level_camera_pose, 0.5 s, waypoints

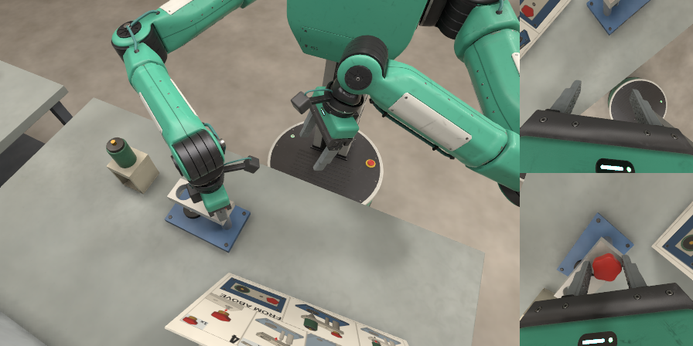R -131 639 303, 0 100 1, 39 1 -92, 50. L 83 534 382, -29 95 -8, -24 0 97, 80. Base. Camera 776, -5 85 52, 100 5 0
R467660326500600501539501408050 L521634345471595492476500597080 B500500500

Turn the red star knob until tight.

R467660325500600501515501401035
